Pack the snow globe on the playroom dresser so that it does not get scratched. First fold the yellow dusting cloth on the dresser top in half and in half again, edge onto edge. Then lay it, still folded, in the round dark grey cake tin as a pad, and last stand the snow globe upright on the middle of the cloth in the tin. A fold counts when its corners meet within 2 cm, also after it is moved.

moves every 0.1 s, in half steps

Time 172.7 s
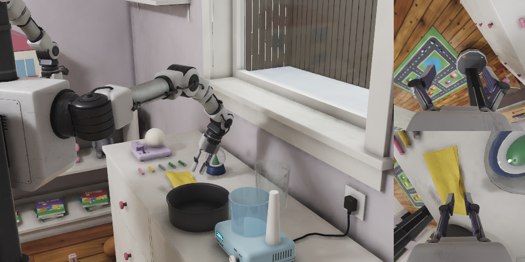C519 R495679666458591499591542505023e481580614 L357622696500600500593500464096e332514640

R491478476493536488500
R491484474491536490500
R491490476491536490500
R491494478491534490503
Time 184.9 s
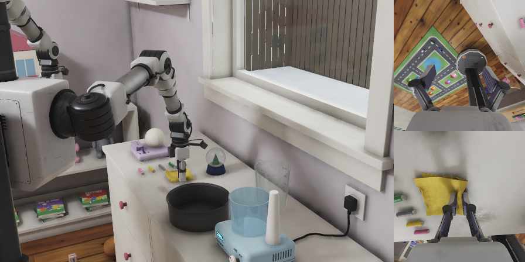C519 R479689669500600500531500405012e460570624 L357622696500600500593500464096e332514640

R494506502500500500494
R494504502
hold
R496498498
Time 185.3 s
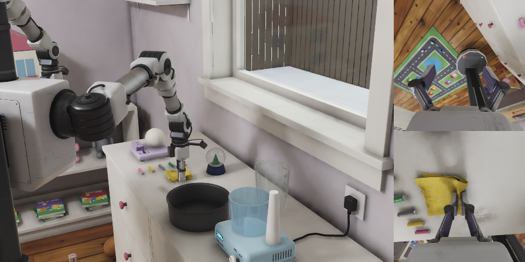C519 R479689670500600500531500405007e460570624 L357622696500600500593500464096e333514640

R497478488
R499454480
R501438474
R499434472
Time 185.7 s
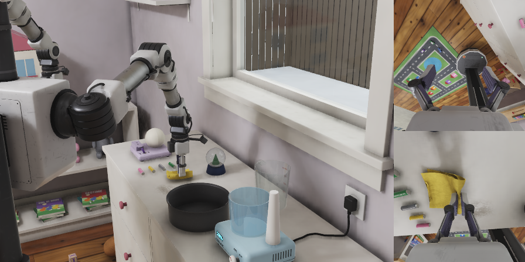C519 R479682667500600501531501405006e460562622 L357622696500600500593500464096e332514640

R500438468
R502444462
R505452442500500500500
R508458421502500502500
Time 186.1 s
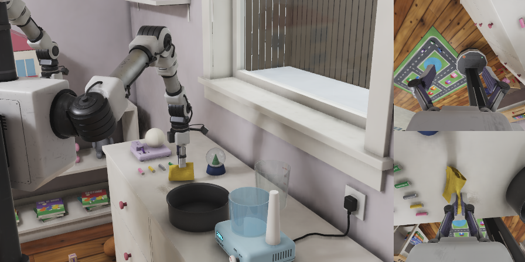C519 R480670659500600501531501405006e462548616 L357622696500600500593500464096e332514640

R511464409504500502500
R513470403
R511474401502500500500
R509478407502500502500
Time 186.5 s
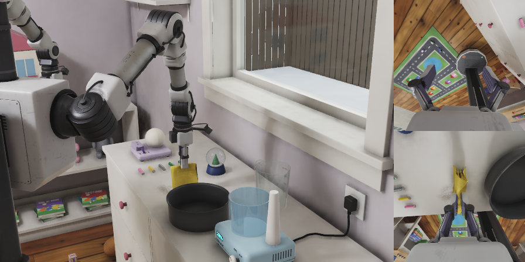C519 R483663640499600505531505405006e472536604 L357622696500600500593500464096e332514640

R505486438
hold
hold
hold
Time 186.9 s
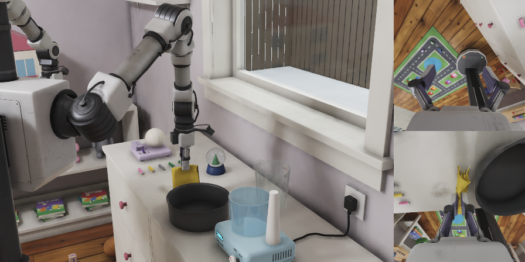C519 R484661633498600505531506405006e477533598 L357622696500600500593500464096e332515640

hold
hold
hold
hold
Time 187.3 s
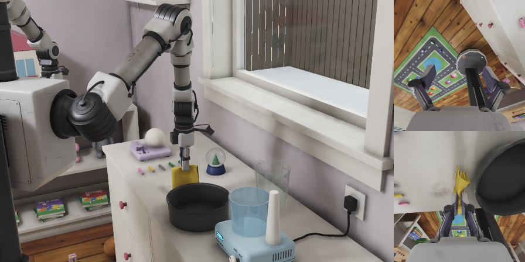C519 R484661633498600505531505405006e477534598 L357622696500600500593500464096e332514640

hold
hold
hold
R498500494
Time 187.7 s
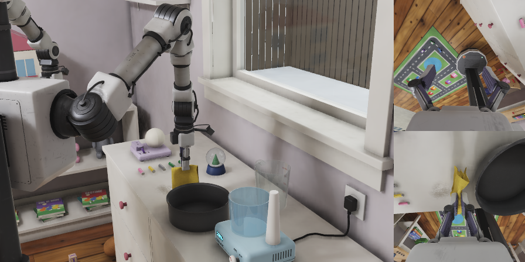C519 R484662633498600505531505405006e477534598 L357622696500600500593500464096e332514640

hold
hold
hold
hold
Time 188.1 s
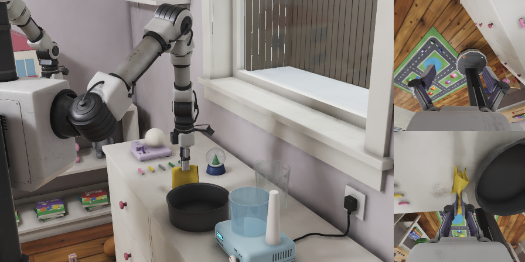C519 R484662633498600505531505405006e477534598 L357622696500600500593500464096e332514640

hold
hold
hold
hold
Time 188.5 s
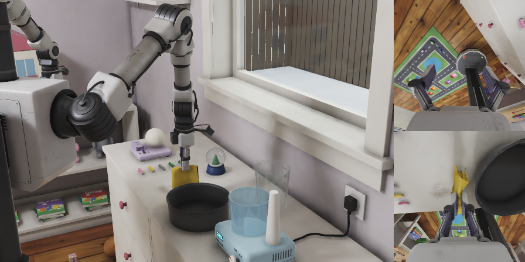C519 R484662633498600505531505405006e477534598 L357622696500600500593500464096e332514640

hold
hold
hold
hold
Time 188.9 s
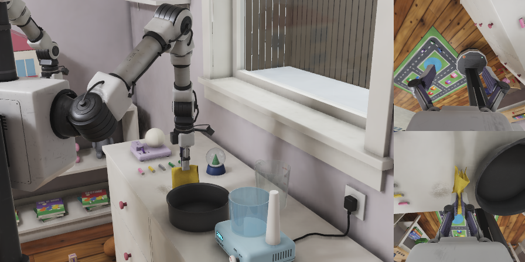C519 R484662633498600505531505405006e477534598 L357622696500600500593500464096e332514640

hold
hold
hold
hold
